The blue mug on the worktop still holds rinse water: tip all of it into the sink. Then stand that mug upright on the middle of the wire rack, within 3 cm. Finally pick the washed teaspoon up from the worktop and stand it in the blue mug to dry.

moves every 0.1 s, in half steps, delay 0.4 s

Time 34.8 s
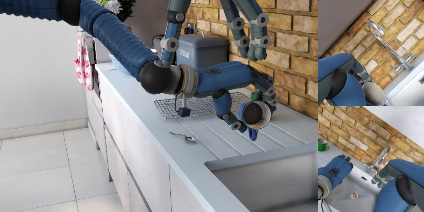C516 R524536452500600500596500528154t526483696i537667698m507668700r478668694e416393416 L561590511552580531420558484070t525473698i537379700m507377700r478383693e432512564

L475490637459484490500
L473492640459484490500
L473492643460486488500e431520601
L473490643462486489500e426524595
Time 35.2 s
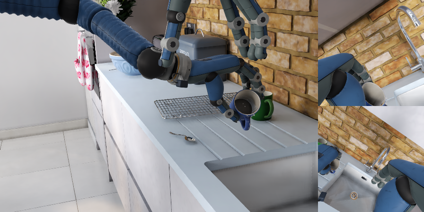C516 R524536452500600500596500528154t526483696i537667698m507668700r478668694e416393416 L559588530554583514426555462070t525474698i537379700m507377700r478383693e426513586

L473494643462486489500e424522586
L473494640464486489500e426518576
L474494641466486490500t502476496e429514568
L474498638466486490500e432514560
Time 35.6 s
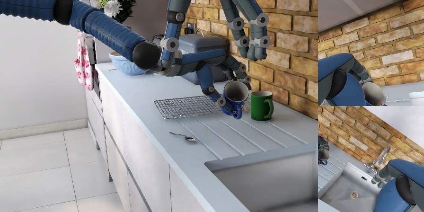C516 R524536452500600500596500528154t526483696i537667698m507668700r478668694e416393416 L555587553559581498433547442070t525474698i537379700m507377700r478383693e414515607

L475496637468488491500e434514553
L473498636469488492500
L473496636471488490500
L473498636472486491500e446510534
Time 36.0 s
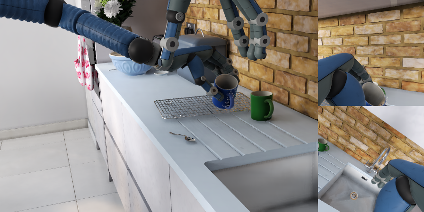C516 R523536453500600500596500528154t526483696i537667698m507668700r478668694e417393416 L551586578564575485441535427070t525474698i537379700m507377700r478383693e399518623

L473500636472486491500e450512529
L473500636472488491500e456512524
L474500634474488492500t503476496e462512518
L474512627476488493500
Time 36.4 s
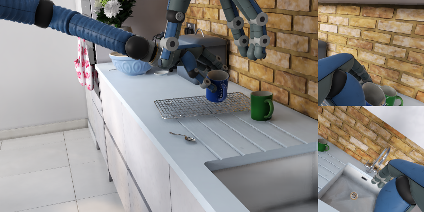C516 R523536453500600500596500528154t526483696i537667698m507668700r478668694e417393416 L548586601569568475448522418070t525474698i537379700m507377700r478383693e386519633

L477524614478488493500
L483546584484490495500
L486560553491492496500
L492556523
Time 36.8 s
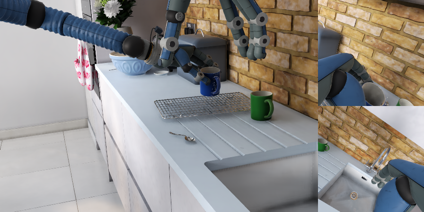C516 R523536453500600500596500528154t526483696i537667698m507668700r478668694e417393416 L544587625574559467454509412070t525473698i537379700m507377700r478383693e375520640

L497540505
L498518496
hold
hold
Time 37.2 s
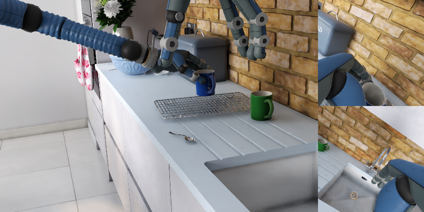C516 R523536453500600500596500528154t526483696i537667698m507668700r478668694e417393416 L542594642577553463457499410070t526473698i537379700m507377700r478383693e371524640

L498496496500498500500
Lt504476496m500507498
hold
hold
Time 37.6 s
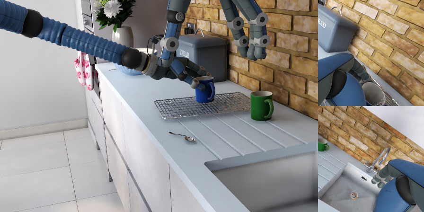C516 R523536453500600500596500528154t526483696i537667698m507668700r478668694e417393416 L541600643578552465459499409070t526473698i537379700m507377700r478383693e371528639

L498498496501500503500
L498502496
L499504497
L499506497
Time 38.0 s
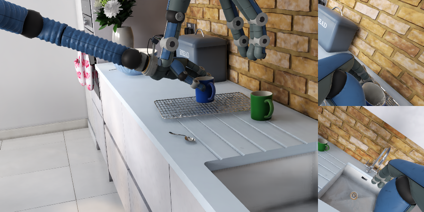C516 R523536453500600500596500528154t526483696i537667698m507668700r478668694e417393416 L541600643578552465460499408070t526473698i537379700m507377699r478383693e372529639

L497506498
L498506496
L498506496
L496510495
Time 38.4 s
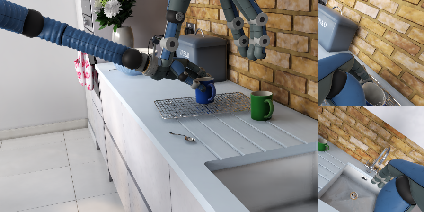C516 R523536453500600500596500528154t526483696i537667698m507668700r478668694e417393416 L541601643577553465460499408070t527473698i537379700m507377699r478383693e372528638

L497494498
hold
hold
L498494496
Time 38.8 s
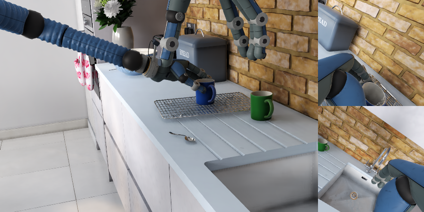C516 R523536453500600500596500528154t526483696i537667698m507668700r478668694e417393416 L542602643577553465460499408070t527473698i537379700m507377699r478383693e373529638

Lt501476496m500507499
hold
L498496496t501479497i500513498m500506499
Lt501490499i500506499m500503499
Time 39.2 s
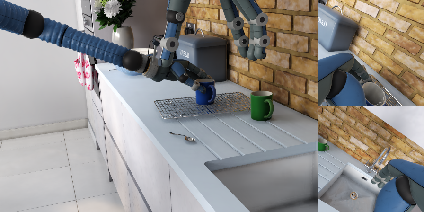C516 R523536453500600500596500528154t526483696i537667698m507668700r478668694e417393416 L542602643577553466460499408070t527473698i537379700m507377699r478383693e373529638

L495496497t501500500i500499500m500500499r500499500
Lt501502500i500498500m500498500r500498500
L494496498t501503500i500497500m500497500r500497500
L494496498t500503500i500496500m500496500r500496500
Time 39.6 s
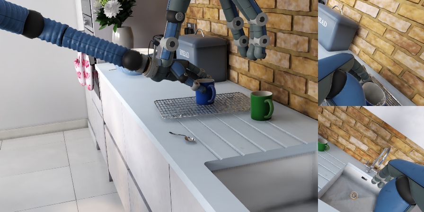C516 R523536453500600500596500528154t526483696i537667698m507668700r478668694e417393416 L542602643577553466460499408070t527473698i537379700m507377699r478383693e373529638

L493496500t500509500i500490500m500491500r500485500
L490492501t499516500i500483500m500484500r500480500
L483488503t499515500i500485500r500480500
L467476510t500509500r500488500
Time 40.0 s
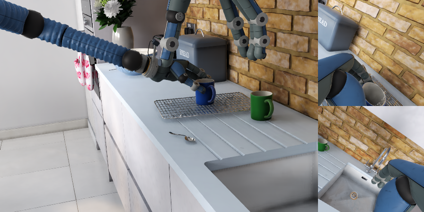C516 R523536453500600500596500528154t526483696i537667698m507668700r478668694e417393416 L541602643577553465460499408075t527476698i537376700m507375699r478381693e373529638

L452464519t500503500
L440442523
L433424525
L437416523
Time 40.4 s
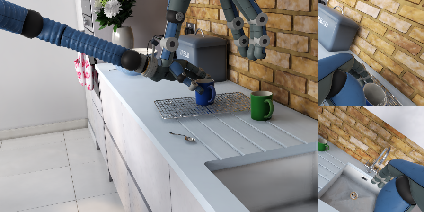C516 R523536453500600500596500528154t526483696i537667698m507668700r478668694e417393416 L540602644577553466460499408105t526490698i537360700m507360699r478362694e371528639

L445422519
L458440513
L473458508
L483476503e495490504
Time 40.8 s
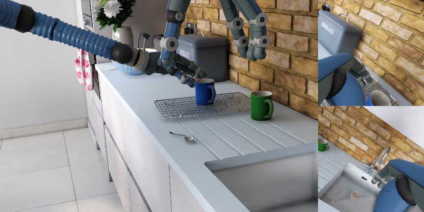C516 R523536453500600500596500528154t526483696i537667698m507668700r478668694e417393416 L531593648578553467461500408110t526494698i537358700m507358699r478357694e362522645

L493486500e506498499
Le509504497
L498494496500502500500
hold
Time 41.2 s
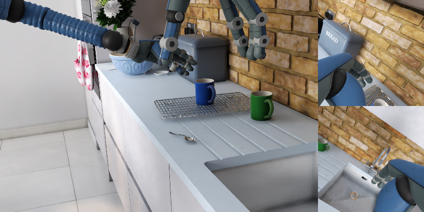C516 R523536453500600500596500528154t526483696i537667698m507668700r478668694e417393416 L523582652578553467461499408110t526494698i537358700m507358699r478357694e353513650

hold
hold
hold
hold
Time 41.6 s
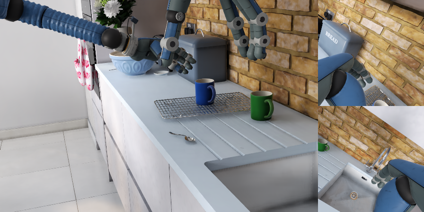C516 R523536453500600500596500528154t526483696i537667698m507668700r478668694e417393416 L522581652577554465460499408110t526494698i537358700m507358699r478357694e352513651

L500494493
hold
hold
L499496494
